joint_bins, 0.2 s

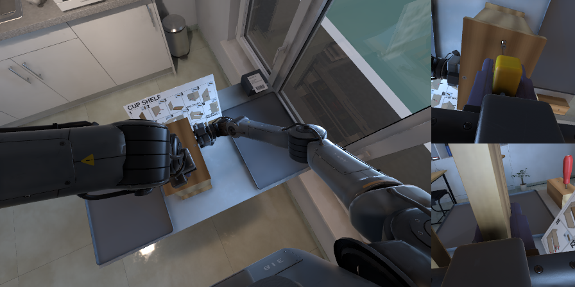R joints 42 20 -84 47 -7 62 37, 506 11 220, 3 100 1, 100 -3 0, 20. L joints 127 10 -120 127 -51 17 25, 329 33 445, 0 0 -100, -3 100 0, 26. Torso joints 657. Base. Camera 209 -21 962, 30 -13 -94, -40 -92 0

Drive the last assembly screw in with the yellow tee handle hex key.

128 129 128 129 128 127 128 0 123 130 133 127 120 127 210 0 127 128 128 128
